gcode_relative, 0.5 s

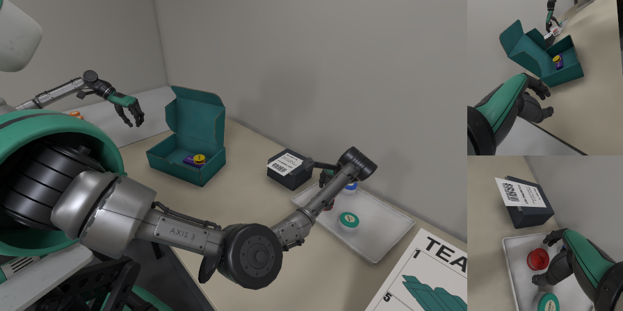R 573 -514 49, -1 0 -100, 93 36 -1, 78, tips 14 0 124, 24 93 125, 7 94 125, -10 40 66, -21 39 60. L 521 258 123, 7 -20 -98, -34 92 -21, 23, tips 15 -28 125, 23 -65 126, 6 -66 126, -10 -40 66, -22 -39 60. Base. Camera -36 -558 576, 70 43 -57, 51 -86 -2

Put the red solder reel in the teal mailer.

T1 G91 G1 X-0.3 Y0.0 Z-21.4 A0.0 B0.0 C0.0 S44.1
T1 M100 (thumb) 0.6 18.8 0.0
T1 M100 (index) 0.0 -18.2 0.0
T1 M100 (middle) 0.0 -18.2 0.3
T2 G91 G1 X0.0 Y0.0 Z0.0 A0.0 B0.0 C0.0 S23.1
